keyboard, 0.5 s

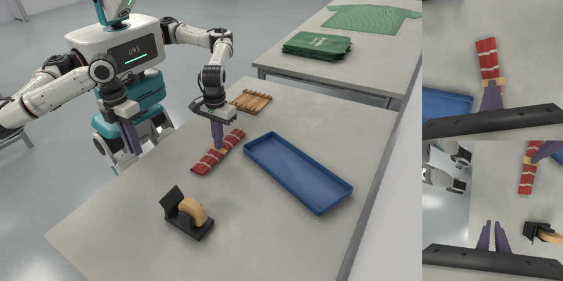R -270 531 630, 7 100 -5, 79 -9 -60, 12. L -23 624 740, 0 100 0, -80 0 60, 0. Base. Camera 659, -5 63 77, 100 8 0

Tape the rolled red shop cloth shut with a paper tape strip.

L> a11 f5 w8
